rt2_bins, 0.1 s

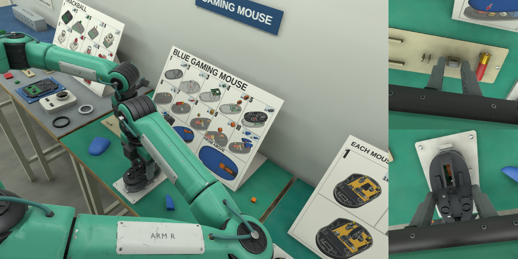R 445 -193 852, -1 0 -100, -15 -99 0, 58. L 566 -31 829, 0 0 -100, -14 -99 0, 26. Camera 76 -563 1478, 65 37 -67, 55 -83 7

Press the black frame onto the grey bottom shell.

0 129 128 127 128 128 128 138 128 128 128 128 128 128 196
